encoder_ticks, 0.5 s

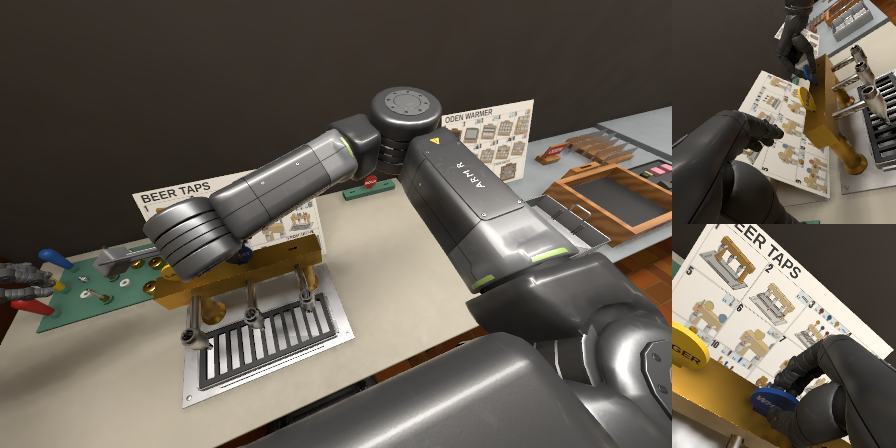R joints 98 4 -94 114 58 -99 109, 376 77 237, 5 -2 -100, 100 -2 5, 6, tips 15 35 124, 23 56 125, 6 56 125, -10 43 56, -22 42 51. L joints 78 97 -77 99 146 -70 -78, 345 399 273, 12 -32 -94, -32 88 -34, 96, tips 15 12 123, 21 -106 124, 4 -106 125, -13 -107 122, -28 -104 102. Torso joints 317. Base. Head -20 49. Camera 76 -23 624, 60 -23 -77, -34 -94 1
3169,2095,979,3346,2707,924,3290,6,15,35,124,23,56,125,6,56,125,-10,43,56,-22,42,51,2936,3149,1168,3178,3715,1246,1162,96,15,12,123,21,-106,124,4,-106,125,-13,-107,122,-28,-104,102,317,0,0,2048,1820,2603

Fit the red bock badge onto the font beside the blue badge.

3169,2095,980,3345,2707,924,3290,25,15,26,124,23,67,125,6,67,125,-10,41,63,-22,40,57,2936,3149,1167,3178,3715,1246,1162,96,15,12,123,21,-106,124,4,-106,125,-13,-107,122,-28,-104,102,317,0,0,2048,1820,2602
